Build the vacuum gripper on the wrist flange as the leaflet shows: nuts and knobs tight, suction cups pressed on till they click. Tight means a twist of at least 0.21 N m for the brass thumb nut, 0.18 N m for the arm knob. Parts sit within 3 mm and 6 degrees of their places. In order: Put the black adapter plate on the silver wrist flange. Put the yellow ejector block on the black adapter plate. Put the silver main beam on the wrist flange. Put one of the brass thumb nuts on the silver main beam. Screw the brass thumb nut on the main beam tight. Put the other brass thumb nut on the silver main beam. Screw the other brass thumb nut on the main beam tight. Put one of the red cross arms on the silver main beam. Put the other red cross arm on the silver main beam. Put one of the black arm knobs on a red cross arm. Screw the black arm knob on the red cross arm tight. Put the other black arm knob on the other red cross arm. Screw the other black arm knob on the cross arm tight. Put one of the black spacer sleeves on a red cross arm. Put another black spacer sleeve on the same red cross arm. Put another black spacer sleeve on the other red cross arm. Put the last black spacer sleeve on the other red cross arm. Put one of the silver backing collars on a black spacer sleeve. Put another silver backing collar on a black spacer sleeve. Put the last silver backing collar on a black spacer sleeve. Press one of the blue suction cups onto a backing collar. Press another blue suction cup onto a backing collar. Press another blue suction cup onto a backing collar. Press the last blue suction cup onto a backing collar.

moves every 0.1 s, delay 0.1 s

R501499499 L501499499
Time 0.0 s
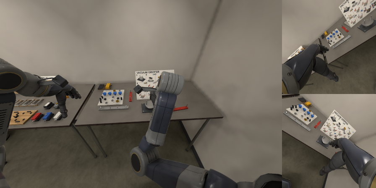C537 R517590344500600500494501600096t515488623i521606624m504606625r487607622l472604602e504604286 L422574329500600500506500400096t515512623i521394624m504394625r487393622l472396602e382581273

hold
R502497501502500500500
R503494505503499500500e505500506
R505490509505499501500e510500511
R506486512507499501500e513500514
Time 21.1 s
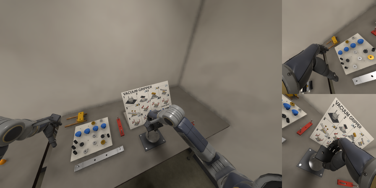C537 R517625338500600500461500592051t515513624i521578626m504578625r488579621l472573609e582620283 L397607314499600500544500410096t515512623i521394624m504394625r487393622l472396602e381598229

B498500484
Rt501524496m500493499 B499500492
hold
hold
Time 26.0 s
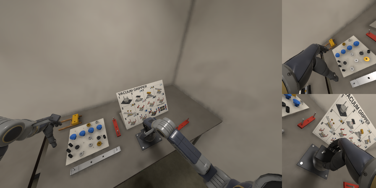C537 R511642339500600507455494589051t515513625i521578625m504578625r487578622l472573609e579628270 L397607314499600500544500410096t515512623i521394624m504394625r487393622l472396602e381598230

R502499501493500506500
R501499501492500502500t500523496i500486498e506491517
R500500500496500496500
R499500499501500493500
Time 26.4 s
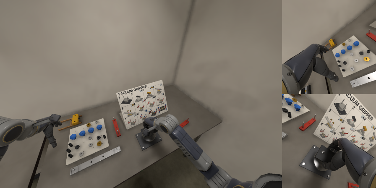C537 R512642339494600498455500589051t515513625i521578625m504578626r487578622l472573609e580627270 L397607314499600500544500410096t515512623i521394624m504394625r487393622l472396602e381598230

R499500498503500495500
R500499498
hold
hold
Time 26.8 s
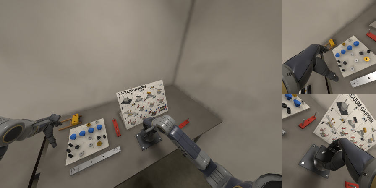C537 R511642339500600500455500589051t515513625i521578625m504579626r487578622l472573609e580626273 L397607314499600500544500410096t515512623i521394624m504394625r487393622l472396602e381598230

R501504499
R501509499
R500513498
R500515498
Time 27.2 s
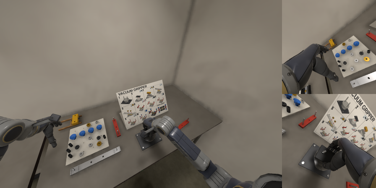C537 R511645339500600500455500589051t515513625i521578625m504579626r487578622l472573609e580627272 L397607314499600500544500410096t515512623i521394624m504394625r487393622l472396602e381598229

R501514499
R501512499
R501509499
R501506499
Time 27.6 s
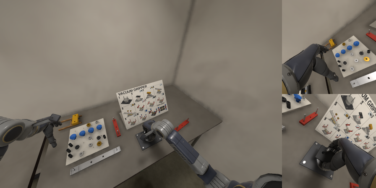C537 R511651339500600500455500589051t515513625i521578625m504579626r487578622l472573609e579629267 L397607314499600500544500410096t515512623i521394624m504394625r487393622l472396602e381598230

R501503499
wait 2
R501502499t500517498i500490499m500495499r500498500
Rt500506500i500497500m500498500r500499500
Rt500499500i500501500m500501500r500501500l500501500
Rt500498500i500502500m500502500r500502500l500503500
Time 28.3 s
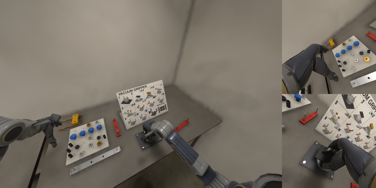C537 R511652339500600500455500589052t515512625i521579626m504579626r487579622l472573609e578629267 L397607314499600500544500410096t515512623i521394624m504394625r487393622l472396602e381598230

Rt500497500i500503500m500504500r500504500l500504500
Rt500496500i500504500m500505500r500505500l500505500
Rt500489500i500511500m500512500r500510500l500517499
Rt500488500i500509500m500512500l500515499
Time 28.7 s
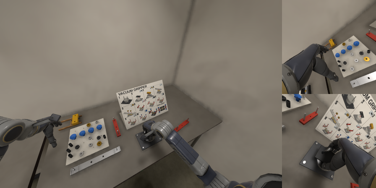C537 R511652339500600500455500589058t515510625i521584626m504583625r487584622l472579609e578629267 L397607314499600500544500410096t515512623i521394624m504394625r487393622l472396602e381598230

Rt500490499i500505500m500510500r500505499
Rt500498500
Rt500508500i500497500m500499500
Rt501521500i500491500m500493500
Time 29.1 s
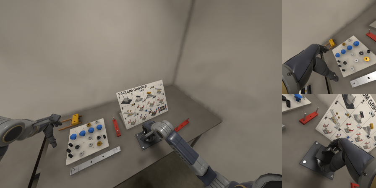C537 R511652339500600501455499589077t515500624i521591626m504593625r487591621l472593608e578629266 L397607314499600500544500410096t515512623i521394624m504394625r487393622l472396602e381598230

Rt502532498i500485500m500489500
Rt502529497i500487499
R501501500t500490499i500507499m500503500r500499500l500499500 L500500501
R500493500t500485499i500510499m500508500r501500500l501500500 L497504506
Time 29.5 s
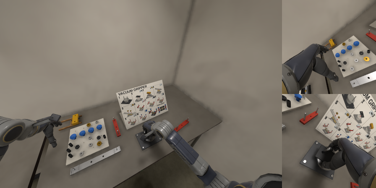C537 R511652339500600500455500589052t515516625i521582626m504583625r487591621l472592608e578629267 L397607314499600500544500410096t515512623i521394624m504394625r487393622l472396602e381598230

R500482500t499483499i500511499 L494507512
R501469500t500493500i500504500e507489522 L489511520
R503459499500501500500t500501500i500499500e508484529 L486514527
R511455497500505500500r499500500e507484526 L482517532
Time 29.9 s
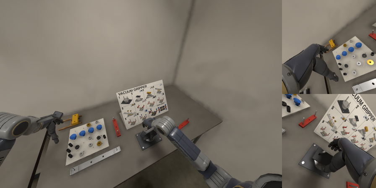C537 R512642339500600500455500589076t515500624i521592625m504591625r488591621l473593608e580627272 L393611321500600499544500410096t515512623i521394624m504394625r487393622l472396602e381599232

R521457496500509500500 L480520536
R533466494500511500500 L479521537
R544476493499513500500 L479520538e500498523
R551483492499514500500m500499500l499500500 L481520538e500497524
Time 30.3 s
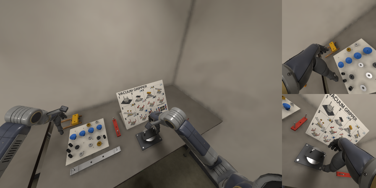C537 R522626337500600500468500595073t515503624i521591625m504591625r487591621l473593608e583622278 L384621337500600499544499410096t515512623i521394624m504394625r487393622l472396602e381599241

R553486491500514500500 L481521538e502498526
R552489491500514500500 L480522538e503498528
R551489492500514500500 L479522538e504496530
R551489492499514499500 L478522538e506495531
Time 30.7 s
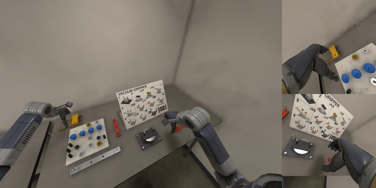C537 R544620334500600500489500599072t515503624i521591625m504590625r487591621l472591609e589623270 L375630354500600499544499410096t515512623i521394624m504394625r487393622l472396602e381597253

R551489490499514499500 L479522538502501500500e508494533
R551488490500514500500 L480524535
R550487490500513500500 L482525530501500501500
R549487491500513499500e514492490 L486524522
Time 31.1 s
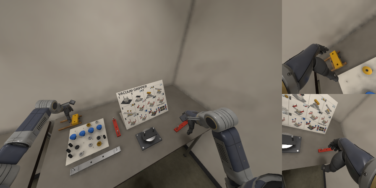C537 R567615330500600500510500600072t515503624i521591625m504590625r487591621l472591609e593623262 L366642370500600499543499410096t515512623i521394624m504394625r487393622l472396602e385595267

R546488493500513500500 L491522514
R540490494500511500500 L495518507
R532492495500509500500 L498513502
R524493495499507499500e513490495 L500507499
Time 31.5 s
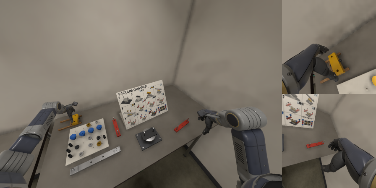C537 R585610327500600500527500596072t515503624i521591625m504590625r487591621l472591609e598620258 L362651376500600499543500410096t515512623i521394624m504394625r487393622l472396602e389595276

R516494496499505499500e517487493
R509497498e510492495
Re503498498
hold
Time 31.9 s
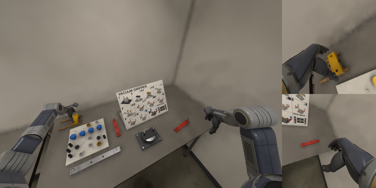C537 R591608326500600499533500594072t515503624i521591625m504590625r487591621l472591609e602616255 L362652376499600500543500410096t515512623i521394624m504394625r487393622l472396602e390596276

hold
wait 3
Li501500500r500508501l500501501
Li502500500m501500500r500538496l502520507
Lm502500500r502562471l505552498
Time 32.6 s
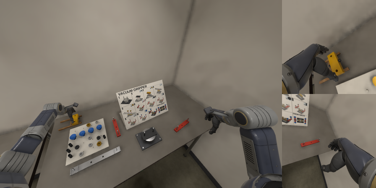C537 R591608326500600499533500594072t515503624i521591625m504590625r487591621l472591609e603616255 L362652376499600500543500410096t515512623i521394624m504394625r487395622l472396602e390596276

Li502500500r503551451l507561471
Lr503523453l505538452
Ll502511465
Ll500499484
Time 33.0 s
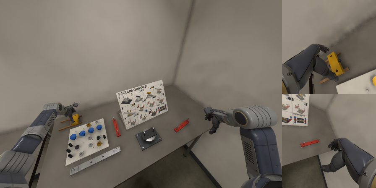C537 R591608326500600499533500594072t515503624i521591625m504590625r487591621l472591609e603616255 L362652376499600500543500410096t515512623i524395624m506394625r490460575l479462576e390596276

Lr500500498
L501503499r500500499
L501509499l500500499
L501514499
